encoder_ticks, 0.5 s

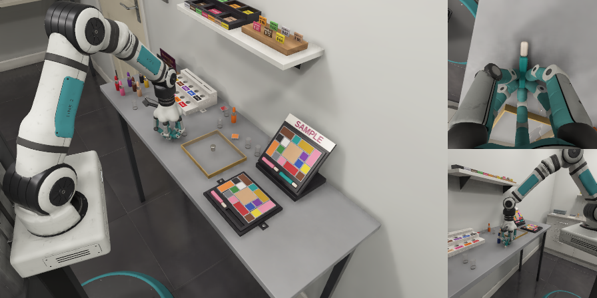R joints -47 33 105 0 42 57, 420 387 15, 0 0 -100, 98 -17 0, 16, tips 0 -19 146, 19 -4 145, 8 8 146, -10 14 145, -11 -5 146. Torso joints 662. Base. Camera 278 -606 826, 25 70 -67, 94 -34 0
1513,2428,3238,2046,2525,2697,16,0,-19,146,19,-4,145,8,8,146,-10,14,145,-11,-5,146,662,0,0,2048

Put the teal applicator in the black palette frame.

1514,2400,3243,2047,2547,2697,1,0,-15,144,14,-7,144,2,3,142,-7,11,143,-5,0,142,662,0,0,2048
